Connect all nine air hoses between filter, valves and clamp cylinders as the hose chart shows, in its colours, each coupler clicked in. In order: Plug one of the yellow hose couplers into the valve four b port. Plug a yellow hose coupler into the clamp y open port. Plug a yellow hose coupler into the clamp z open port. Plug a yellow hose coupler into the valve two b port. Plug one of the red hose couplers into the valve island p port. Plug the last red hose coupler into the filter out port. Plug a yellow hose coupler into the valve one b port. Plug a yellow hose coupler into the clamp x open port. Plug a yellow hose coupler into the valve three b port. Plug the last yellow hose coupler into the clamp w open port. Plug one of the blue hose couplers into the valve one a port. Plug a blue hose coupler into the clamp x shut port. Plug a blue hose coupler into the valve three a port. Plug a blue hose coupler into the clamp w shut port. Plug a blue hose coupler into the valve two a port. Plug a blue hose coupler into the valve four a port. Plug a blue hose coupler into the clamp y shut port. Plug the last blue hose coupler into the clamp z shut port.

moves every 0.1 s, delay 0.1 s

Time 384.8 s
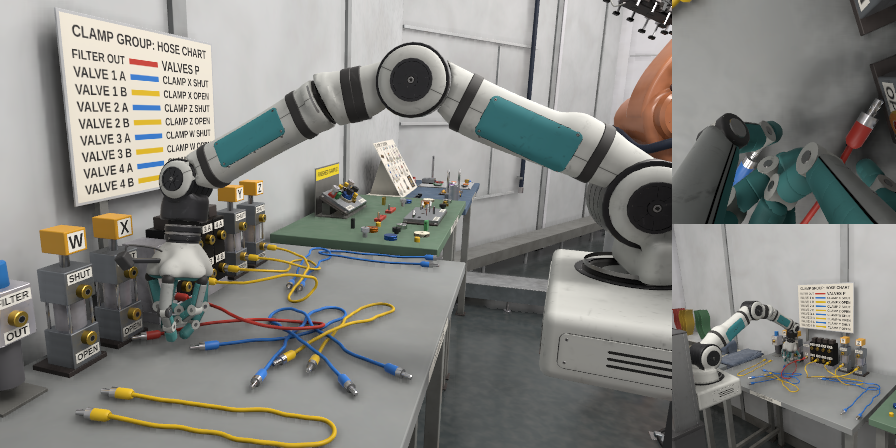C512 R432589449494597476511524596057t500484647i480507593m545563647r491513647l512504624e527488443

R503499493
R504499490500499500500
R505499487500498500500
R505499486
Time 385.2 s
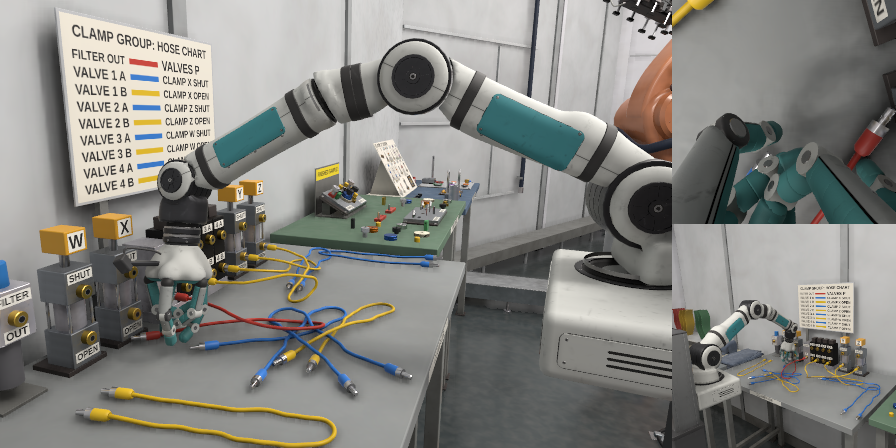C512 R433590445495597476509524597057t500484647i480507593m546563647r491513647l512504624e527486441

R505498487499498500500
R505498487
R506499487500498500500
R506499487
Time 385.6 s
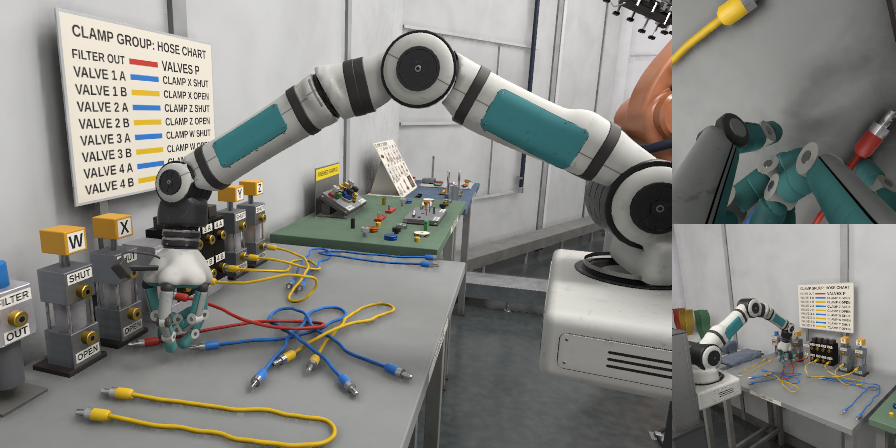C512 R435589439496597476506524597057t500484647i480507593m546563647r491513647l512504624e528484438

R506499487500498500500
R507498488500497500500
R508499488500497500500
R508499488500498500500
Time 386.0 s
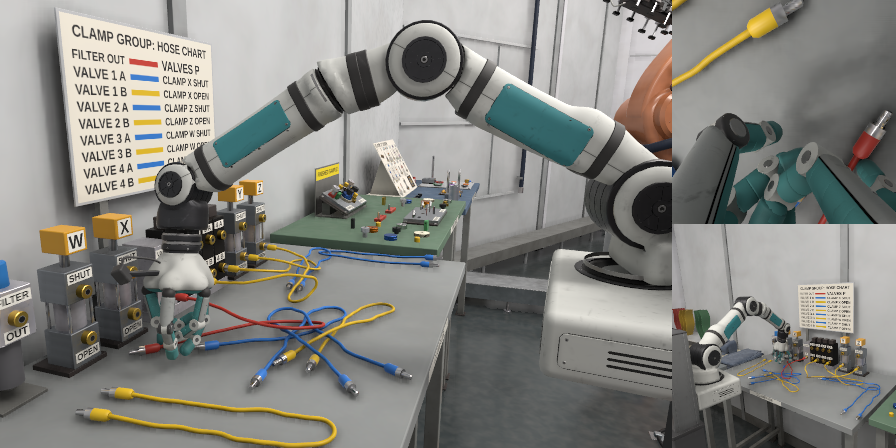C512 R437589433497597476503524597057t500484647i480507593m546563647r491513647l512504624e529481435

R508499488499498500500
R508499488499497500500
R508499489500497500500
R507499490500497500500m500499500
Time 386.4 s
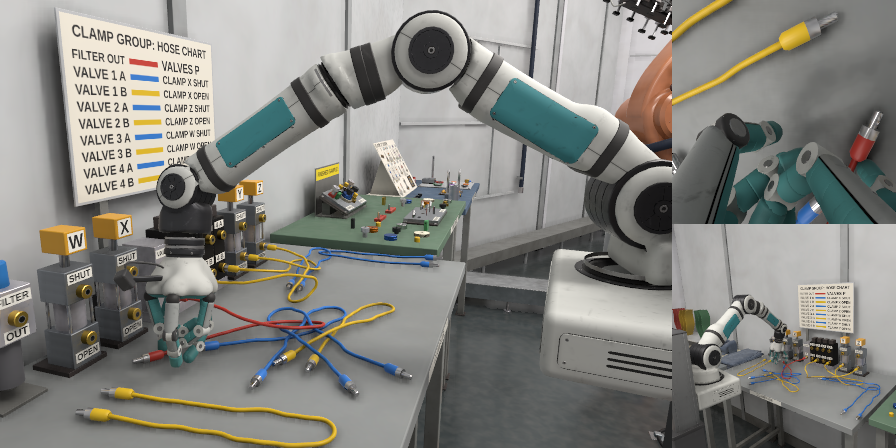C512 R440590428497597475500525597057t500484647i480507593m546563647r491513647l512504624e530480433

R506499493
R504499496
hold
hold
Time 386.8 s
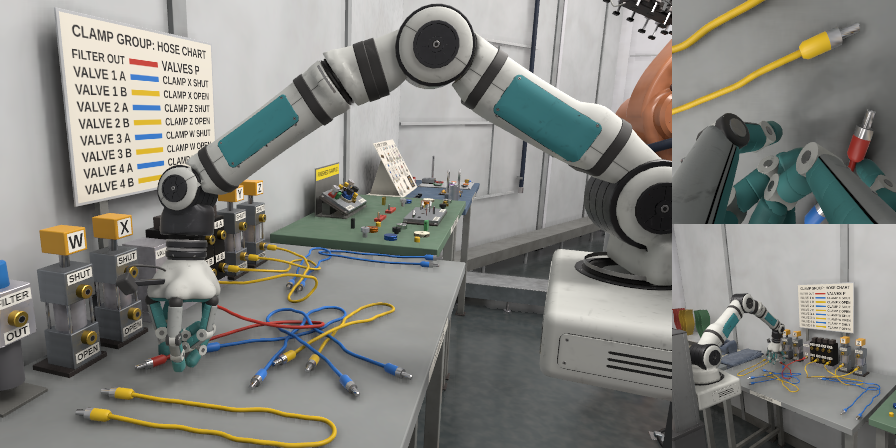C512 R441590425498597475498524597057t500484647i480507593m545563647r491513647l512504624e531478432

hold
R501496501
R501493501
R501490502
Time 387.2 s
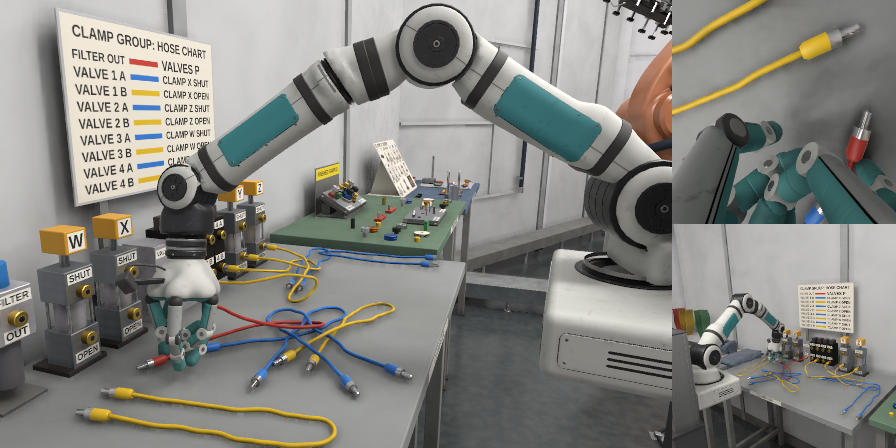C512 R441589426498597475498525597057t500484647i480507593m546563647r491513647l512504624e531478432

R501488503500499501500
R500488503501497502500
R500490504501495503500
R499494504502492504500
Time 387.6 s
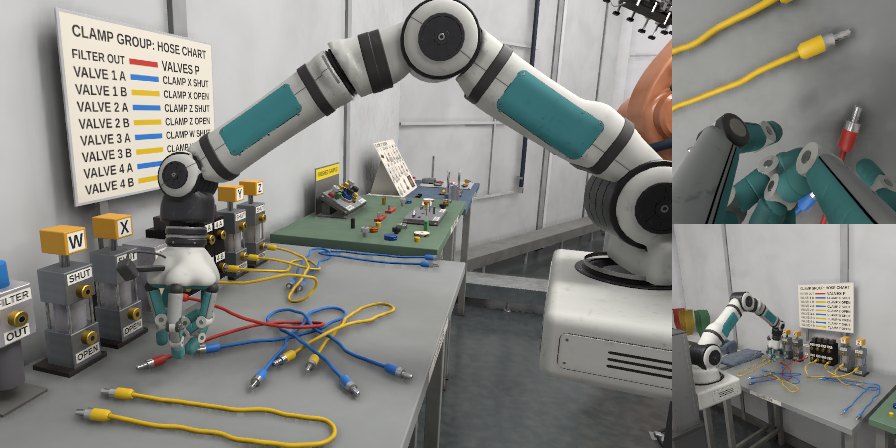C512 R441584427496597476493523597057t500484647i480507593m546563647r491513647l512504624e533475432

R498496506503489506500
R498496506503488507500
R498495506503488508500
R498496505503487508500
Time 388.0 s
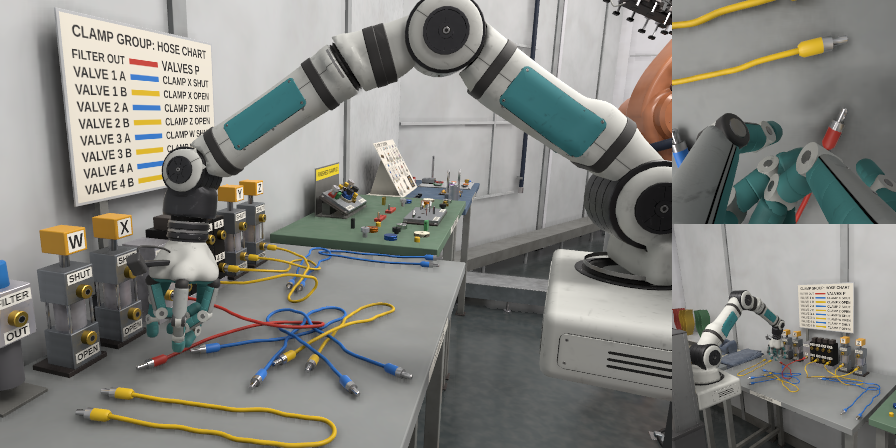C512 R439583429490597480474517595057t500484647i480507593m546563647r491513647l512504624e535473432

R498496505504487507500
R498496506504488507500
R499497506503488507500
R499497506503488507500
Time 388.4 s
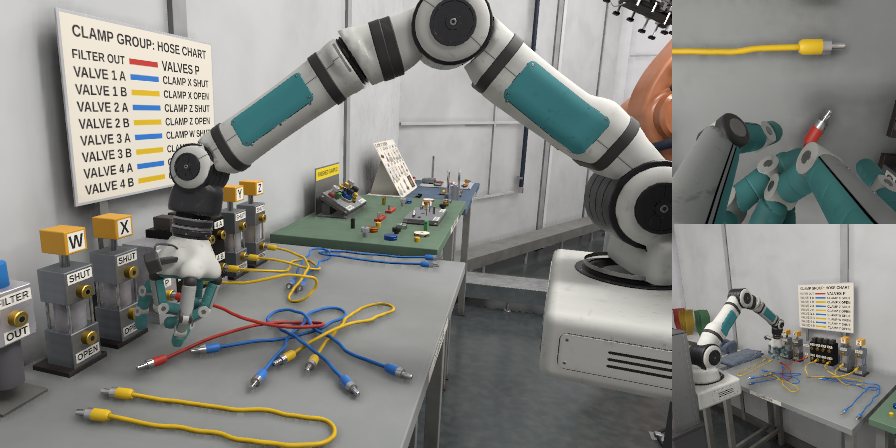C512 R438582432484597482455508589057t500484647i480507593m546563647r491513647l512504624e537471432

R498496505503488507500
R498495505503487508500
R498496506503487508500
R499497506503488507500
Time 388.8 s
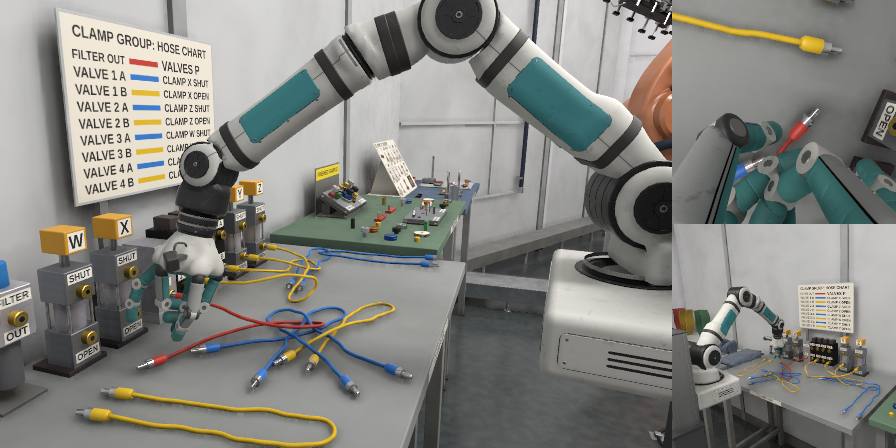C512 R436580434476596483438498578057t500484647i480507593m546563647r491513647l512504624e539469433

R499497506503489507500
R499497505503491506500
R499497504502493504500
hold
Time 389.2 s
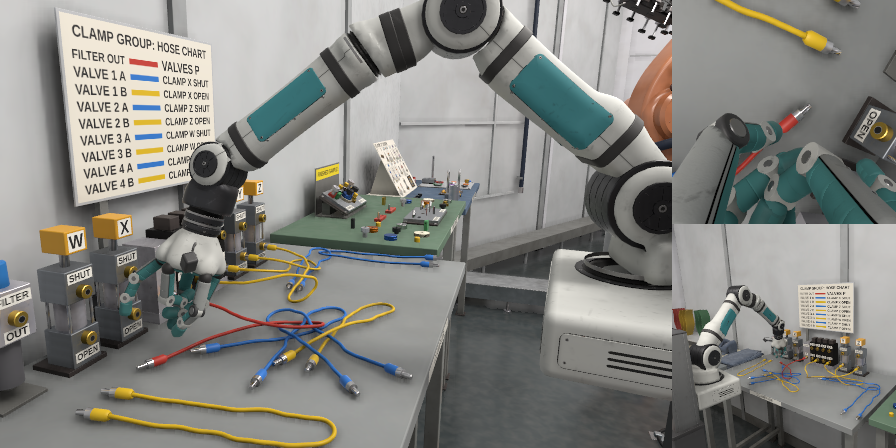C512 R435580436471594483428490569057t500484647i480507593m546563647r491513647l512504624e540467434

hold
hold
Rm495494500
Rm488484502
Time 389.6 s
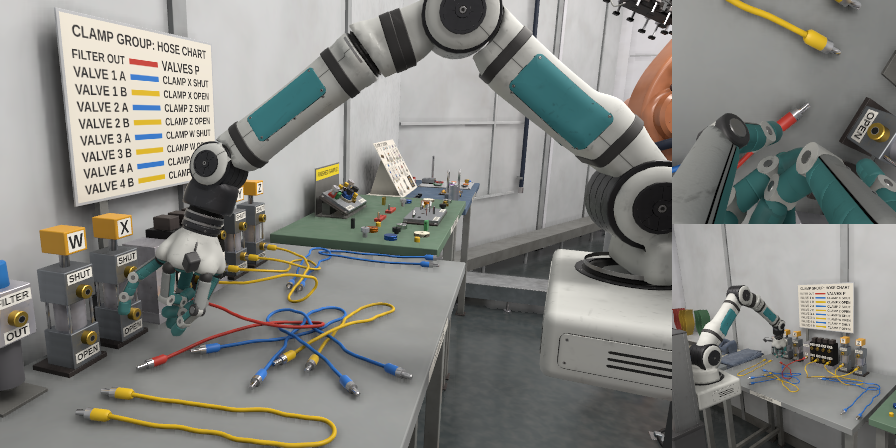C512 R435580436471594483427489568056t500484647i480507593m545561647r491513647l512504624e540467434

Rm488484502
Rm490486501
Rm491487500
Rm491488500
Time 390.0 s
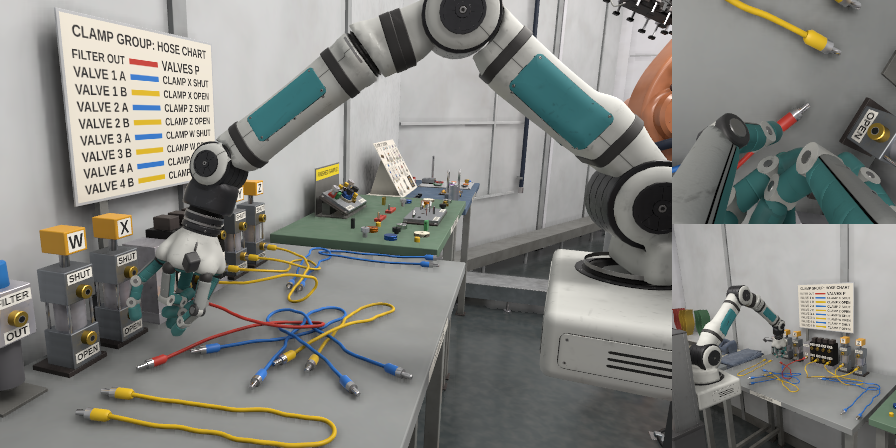C512 R435580436471594483427489568041t500484647i480507593m532544648r491513647l512504624e540467434

Rm492489500
Rm492489500
Rm492489499
Rm492489498
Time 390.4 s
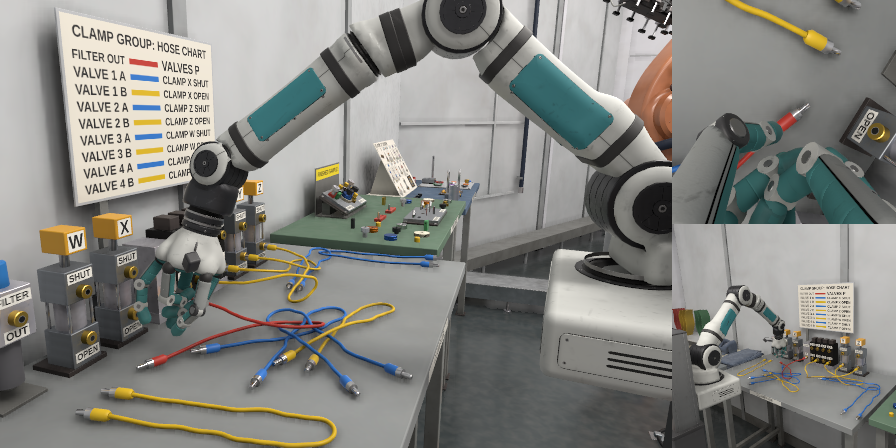C512 R435580436471594483427489568030t500484646i480507593m522530648r491513647l512504624e540467434

Rm494491498
hold
hold
Rm499499500
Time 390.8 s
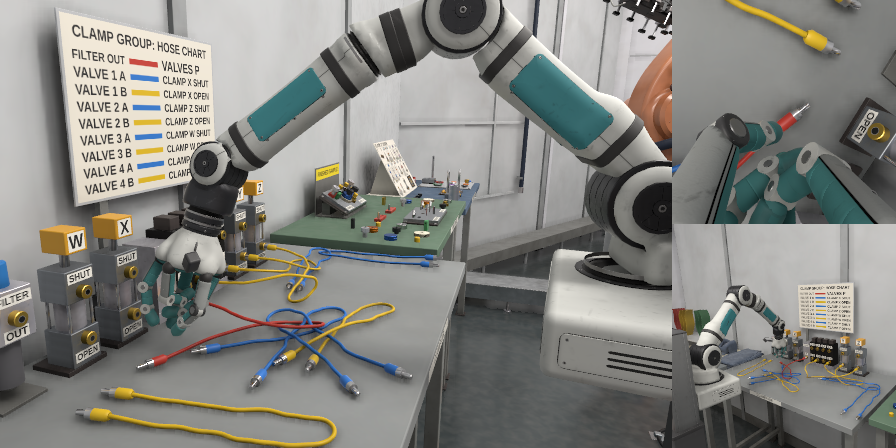C512 R435580436471594483427489568023t500484646i480507593m516522647r491513647l512504624e540467434

R501499501500499501500
R501501502499497502500
R500503503498495502500
R499506506497491504500
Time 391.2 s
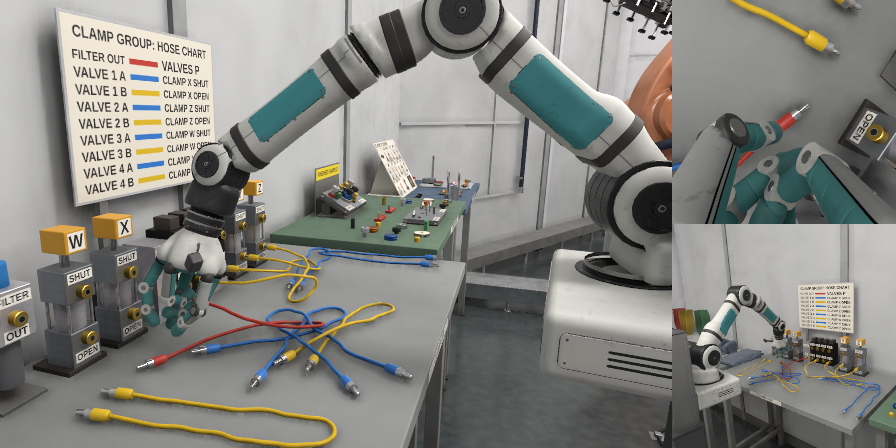C512 R435580436470593481425489565023t500484646i480507593m516522647r491513647l512504624e540468435

R497507508496488505500
R497508508496488505500
R498509506496488505500
R499510505497492504500
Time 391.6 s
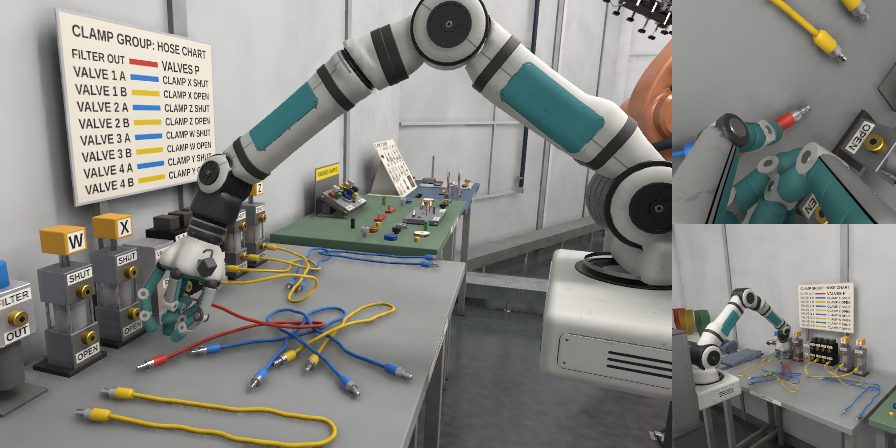C512 R433584439467590470415486551022t500484646i480507593m516522647r491513647l512504624e537472439

R500510503498496502500
R501508501
R502506501
hold
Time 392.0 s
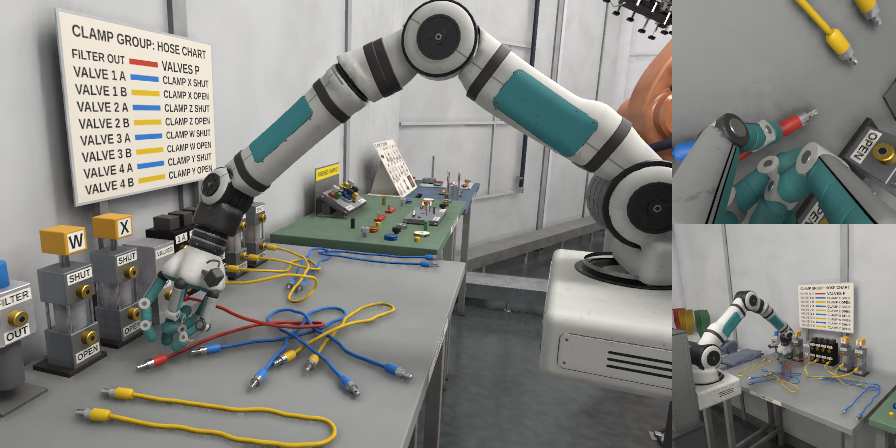C512 R433589440467588467413486548022t500484646i480507593m516522647r491513647l512504624e535475441

hold
hold
hold
hold
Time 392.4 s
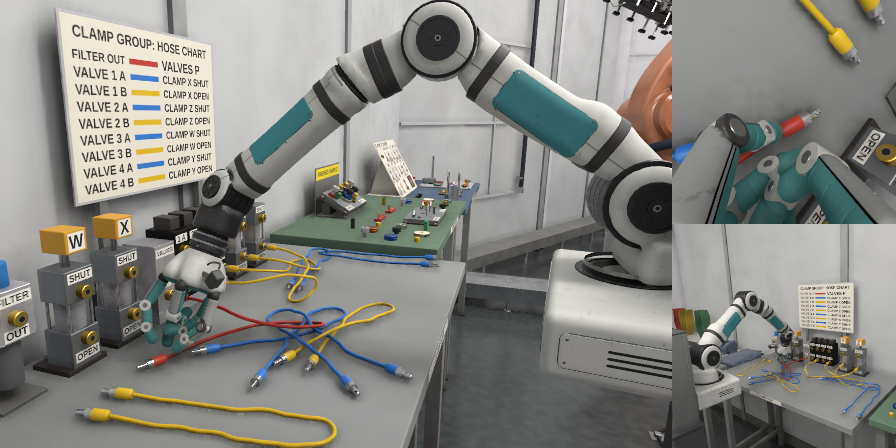C512 R433589440467588467414486548022t500484646i480507593m516522647r491513647l512504624e535475441

hold
R501500500
R500501500500499501500
R500503500
R500505500
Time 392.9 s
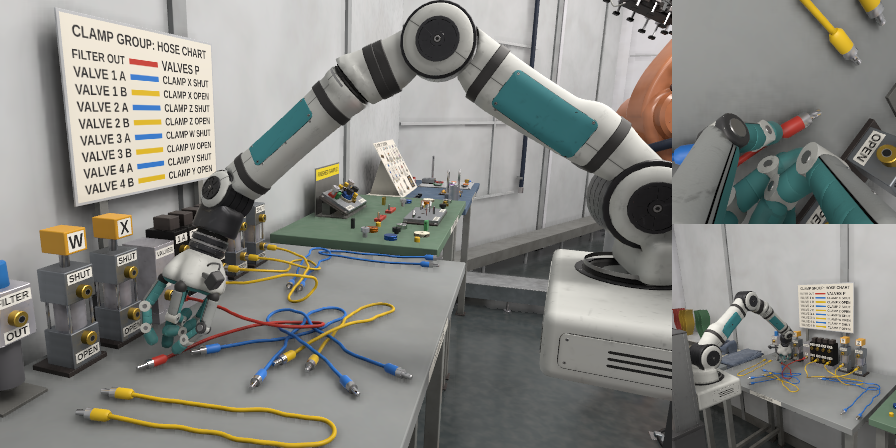C512 R432589440467588467413485547022t500484646i480507593m516522647r491513647l512504624e535475441

R501505500
R501504500
R501503500
R501503500
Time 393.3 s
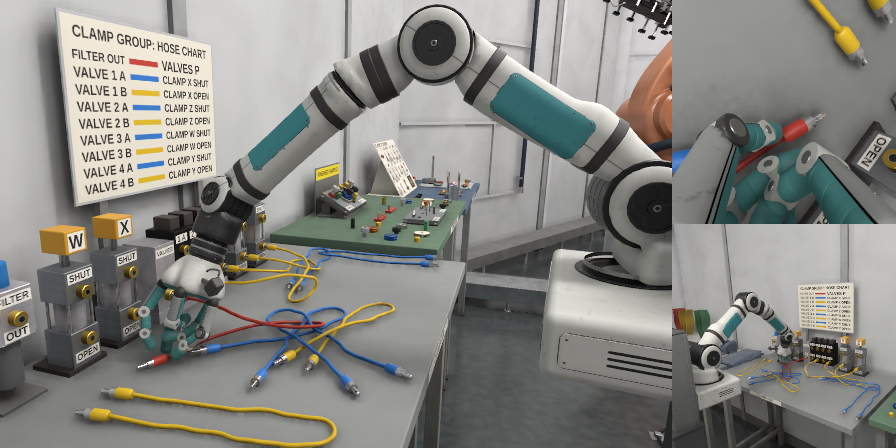C512 R432592439467588467413485547022t500484646i480507593m516522647r491513647l512504624e534477441

R501502500
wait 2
R502500501t500501500
R502501501t500501499
Rt500502498
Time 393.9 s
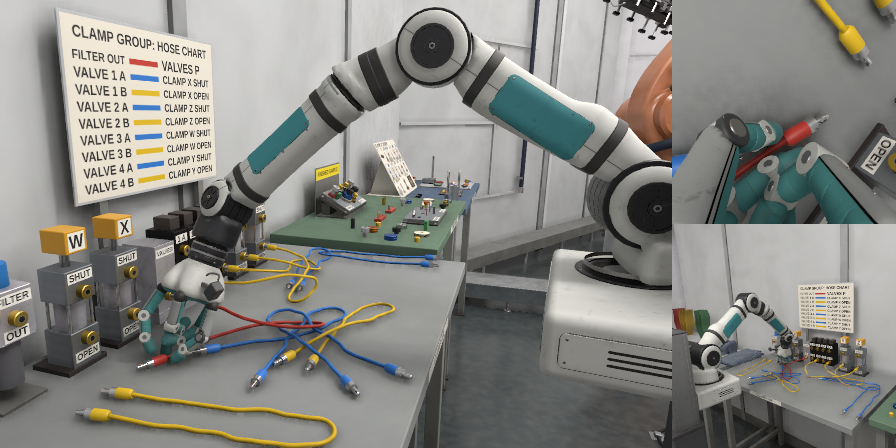C512 R432593439467588467413485547022t500485646i480507593m516522647r491513647l512504624e533477441

Rr498501500
Rt500499500r497501500
Rt500498502r495502501
Rt500507501r496501501
Rt500508502r503492499
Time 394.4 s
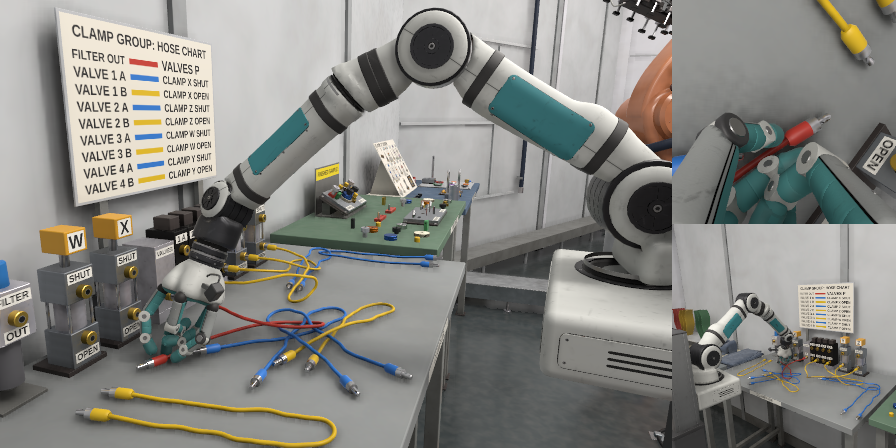C512 R432593439467588467413485547022t500486645i480507593m516522647r491513646l512504624e533477441

Rt500507502
Rt500511498
Rt500512494
Rt500512491r502494498
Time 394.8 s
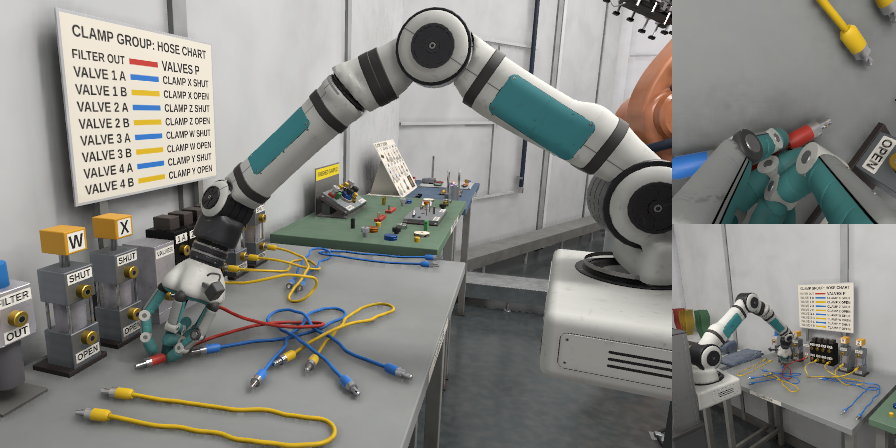C512 R432593440467588467413485547014t500495648i480507593m516522647r493511647l512504624e533477441

Rt500500498r502493498
Rt500492501
Rt500488503
Rt500488502
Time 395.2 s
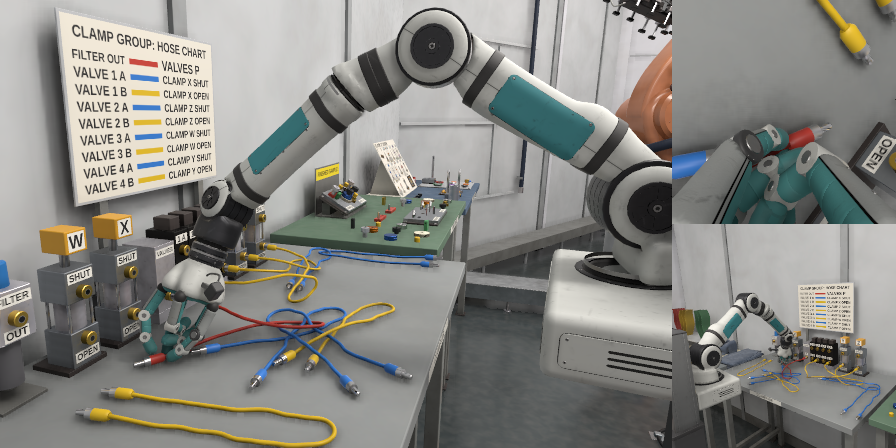C512 R432593440466588467413485547015t500490647i480507593m516522647r493507647l512504624e533477441

Rt500493501
Rt500500498
Rt500511493r502498499
Rt500520488
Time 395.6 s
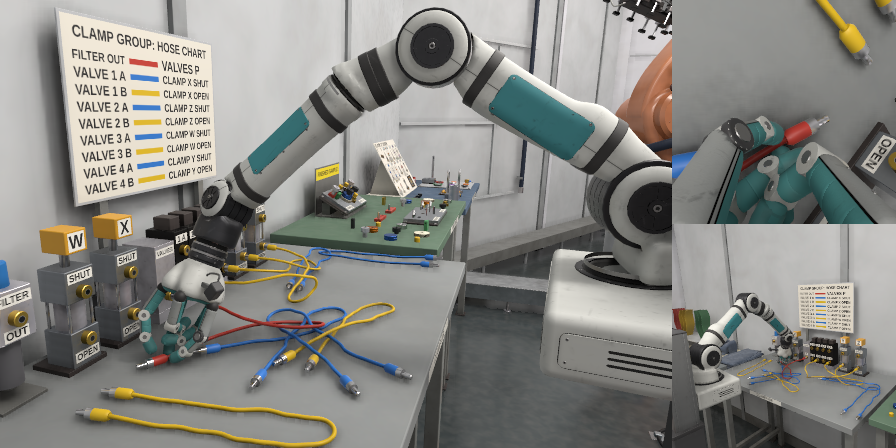C512 R432593440467588467413485547016t500486646i480507593m516522647r494505646l512504624e533477441

R501499500t500526483r502497499
R501497500t500514493
R501494500t500508495
R501492500t500502498
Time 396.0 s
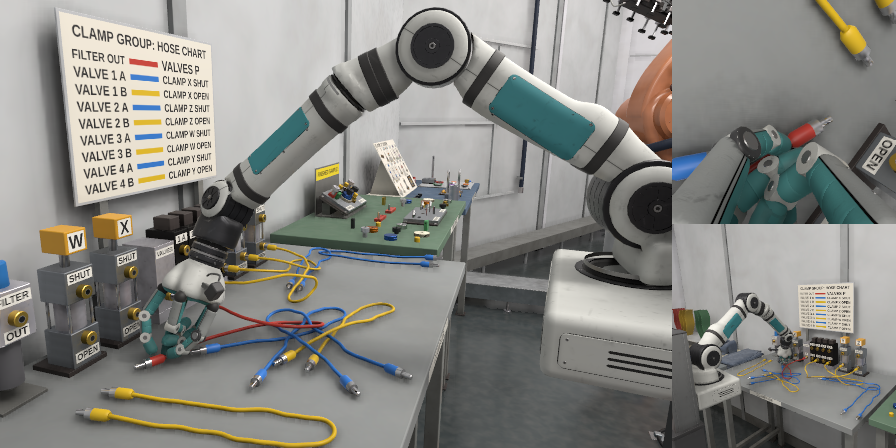C512 R432593439467588467413485547011t500497642i480507593m516522647r494510648l512504624e534477441

R501490500t500502498
R502489500
R502490500
R501492501
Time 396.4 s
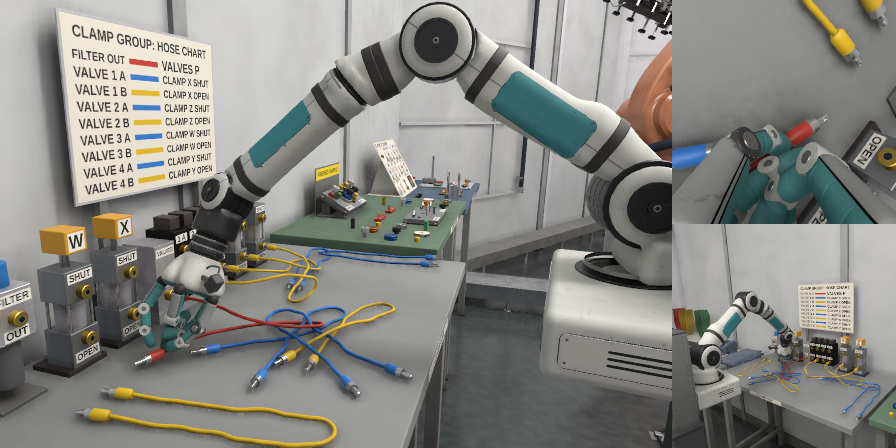C512 R433589439467588467413485547012t500496643i480507593m516522647r494509648l512504624e535475441

R501494501t500503498
hold
R501498500
hold
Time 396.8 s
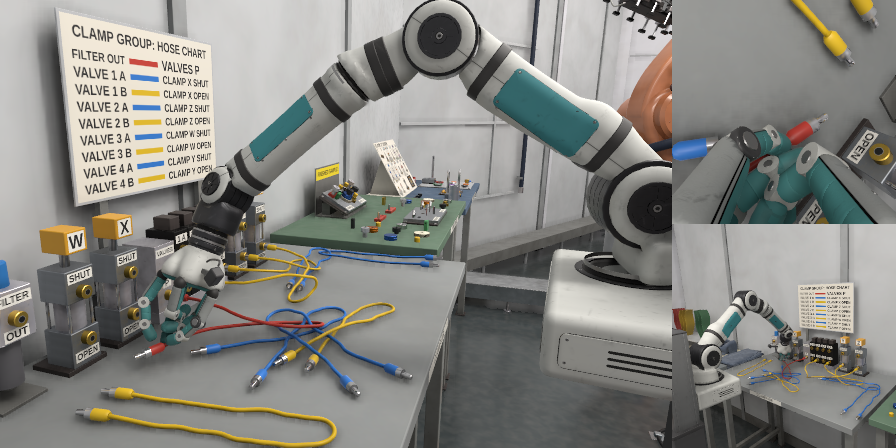C512 R432587439467588467413485547012t500496643i480507593m516522647r494509648l512504624e535474441

Rt500503499
hold
Rt500502499
hold
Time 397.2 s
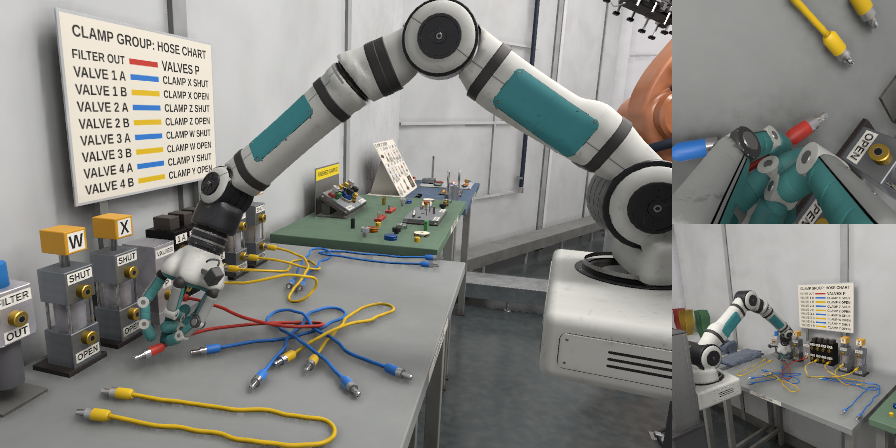C512 R432587439467588467413485547012t500496643i480507593m516522647r494509648l512504624e535474441

Rt500501500
hold
R501500501t500501500
R501503501t500501500
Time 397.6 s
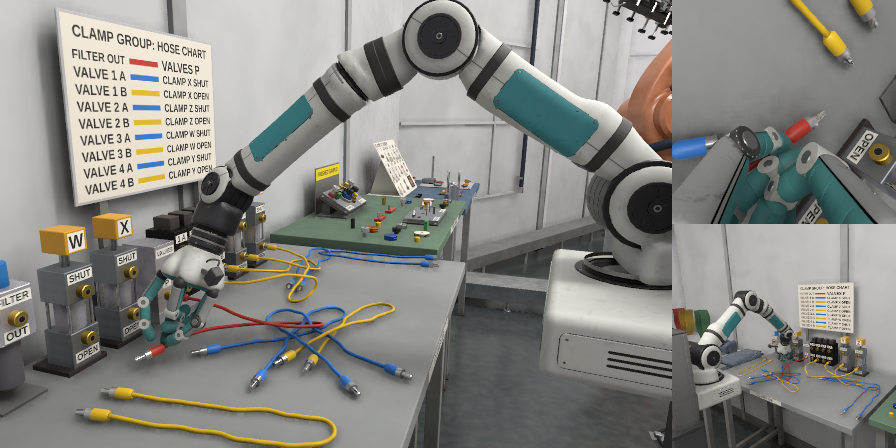C512 R432587439467588467413485547011t500495644i480507593m516522647r494508648l512504624e535474441

R502505500
R502506500t500501500
R501507500
R501507501
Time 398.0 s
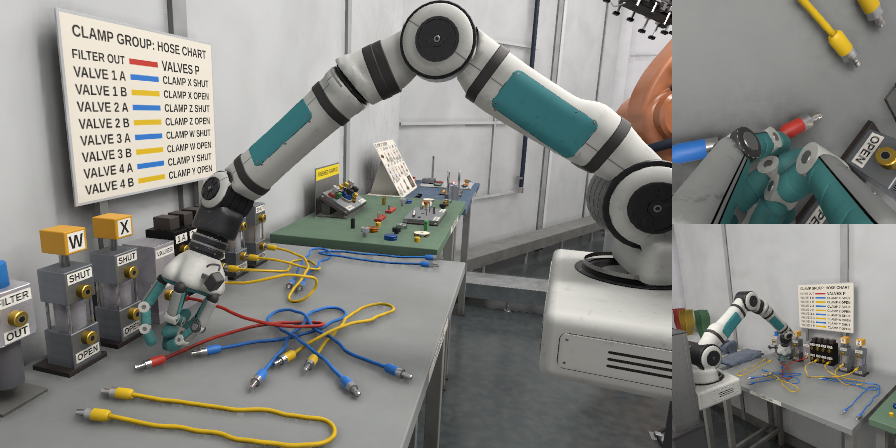C512 R432590439467588467413485547010t500495644i480507593m516522647r494506647l512504624e534476441

R501504501
hold
hold
hold
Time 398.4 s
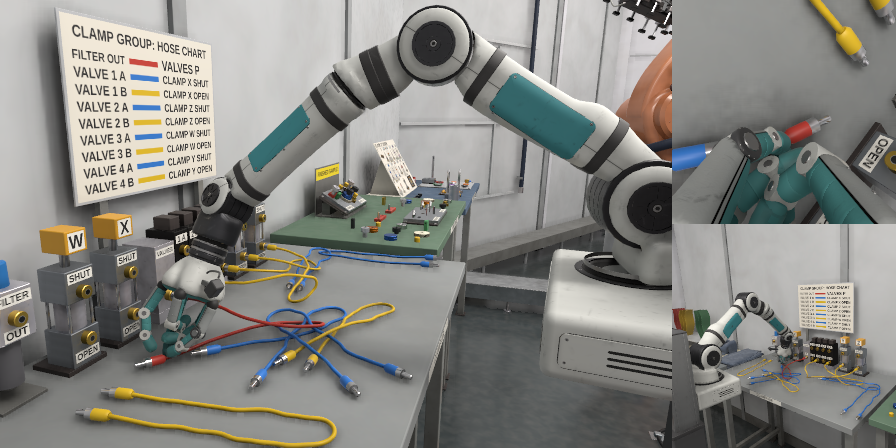C512 R432592439467588467413485547010t500495645i480507593m516522647r494505647l512504624e534476441

Rt500489502r497506501
Rr496507501
Rt500492501r496507501
Rt500500498r498504500
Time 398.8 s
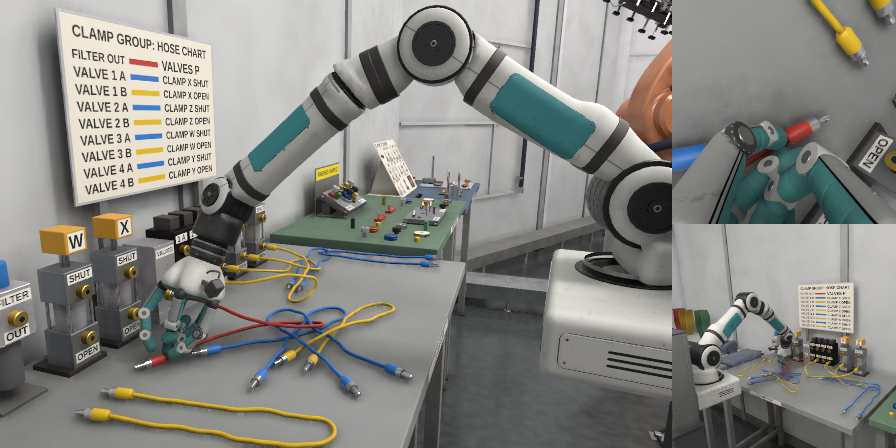C512 R432592439467588467413485547019t500486646i480507593m516522647r492510647l512504624e534476441

hold
Rt500501499
hold
Rt500499501
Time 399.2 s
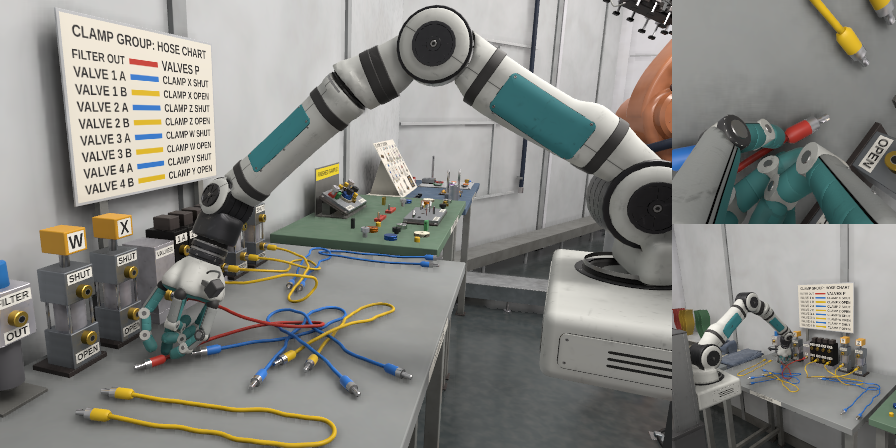C512 R432592439467588467413485547020t500487645i480507593m516522647r491512647l512504624e534476441

Rt500498501
Rt500498501
hold
hold
